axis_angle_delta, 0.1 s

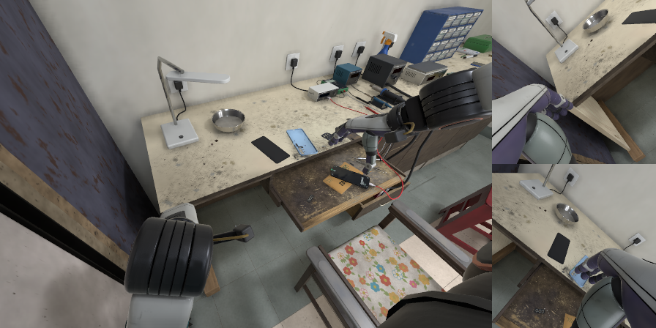R 325 -433 1088, 0 0 -100, 100 0 0, 93, tips 15 -10 122, 21 103 119, 4 105 123, -13 105 119, -28 101 98. L 312 -16 1026, 0 0 -100, -100 0 0, 93, tips 15 10 122, 21 -103 119, 4 -105 123, -13 -106 119, -28 -101 98. Camera 105 -36 1434, 63 -31 -72, -44 -90 0

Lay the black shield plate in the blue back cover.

right position: 0.1 0.0 0.0; rotation: 0.99 -0.15 -0.01 0.1
left position: 0.0 0.0 -1.5
